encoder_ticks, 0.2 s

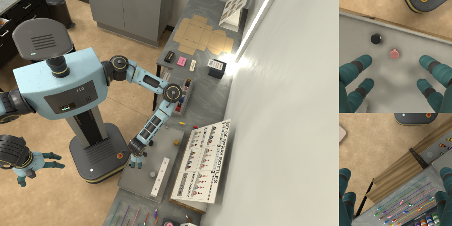R joints -19 131 45 122 132 -85 -38, 357 -203 399, 0 0 -100, 0 100 0, 112, tips 19 -66 131, 19 66 131, -19 66 131, -19 -66 131. L joints 77 46 -110 110 -110 66 -146, 393 167 41, 0 1 -100, -81 59 0, 60, tips 18 38 131, 19 -38 131, -19 -39 131, -19 39 131. Torso joints 724. Base. Camera 711 15 1198, -37 35 -86, 51 85 13
1830,3533,2559,3433,3549,1083,1620,112,19,-66,131,19,66,131,-19,66,131,-19,-66,131,2923,2569,793,3298,792,2802,387,60,18,38,131,19,-38,131,-19,-39,131,-19,39,131,724,0,0,2048

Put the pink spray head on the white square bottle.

1829,3533,2559,3432,3549,1083,1620,112,19,-66,131,19,66,131,-19,66,131,-19,-66,131,2922,2572,795,3298,794,2797,384,60,18,38,131,19,-38,131,-19,-39,131,-19,39,131,724,0,0,2048
